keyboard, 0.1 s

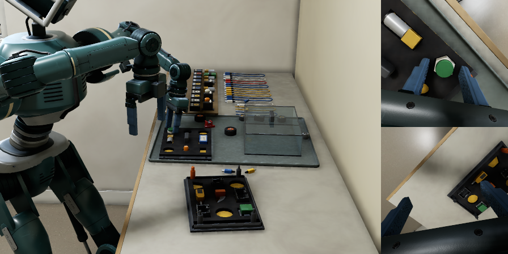R -108 503 1297, 0 100 0, 53 0 85, 110. L -66 736 1853, -15 99 -8, -47 0 88, 48. Base. Camera 772, 0 37 93, 100 0 0

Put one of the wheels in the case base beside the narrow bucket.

L> d3 r10 w4 z7
